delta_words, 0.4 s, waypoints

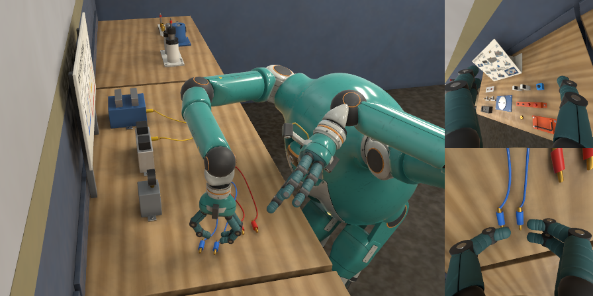R -20 821 914, -6 100 -1, 99 6 -14, 24, tips 0 -21 129, 12 20 131, -12 20 130. L 109 527 689, -60 50 -62, -13 71 70, 126, tips 0 75 145, 12 -74 147, -12 -74 147. Base. Camera 859, 0 51 86, 100 0 0

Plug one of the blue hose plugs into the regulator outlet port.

R right 2 down 33 away 12 tipnear 1 tipleft 4 close 1t500500500i500500500m500501500 L right 0i500500500m500500500 B500500500
